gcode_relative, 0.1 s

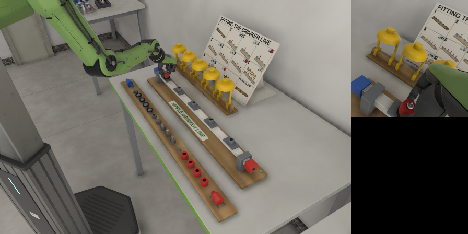R 565 -240 101, 9 18 -98, 89 -46 0, 11, tips 15 29 124, 15 65 125, 7 45 63, -10 43 56. Base. Camera -457 -821 786, 68 37 -63, 43 -90 -7

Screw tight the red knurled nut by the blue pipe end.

G91 G1 X-0.4 Y-0.3 Z-0.5 A2.2 B-1.2 C-2.4 S0.0
